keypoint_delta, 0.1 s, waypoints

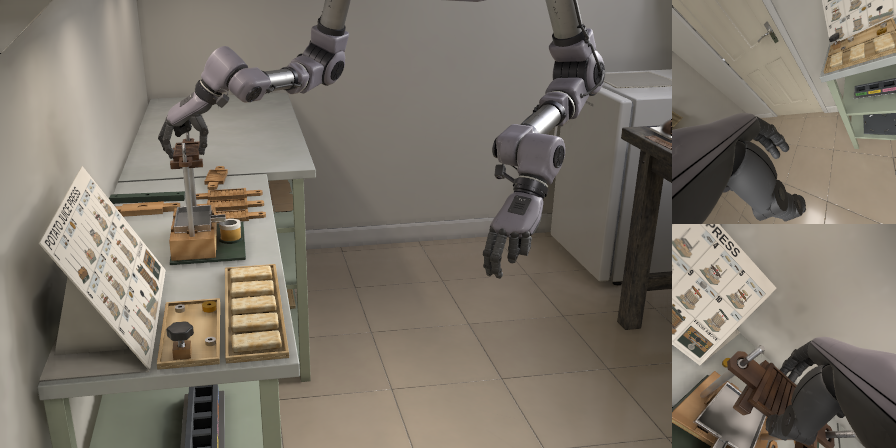R -358 506 1727, -2 99 17, -99 0 -12, 52, tips 14 15 124, 24 81 126, 5 82 126, -12 43 56, -28 40 51. L 310 626 1333, 0 100 0, 61 0 79, 60, tips 15 -9 125, 24 -84 125, 5 -84 125, -11 -40 66, -27 -37 60. Base. Camera 757, -1 37 93, 100 2 0

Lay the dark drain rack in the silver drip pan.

R500508502486500495514500497t504531493i499482498m500484496r500498501l500500500 L501500499498500497503500504t500499499i500500499m500500499r500500501l500500500 B500500500
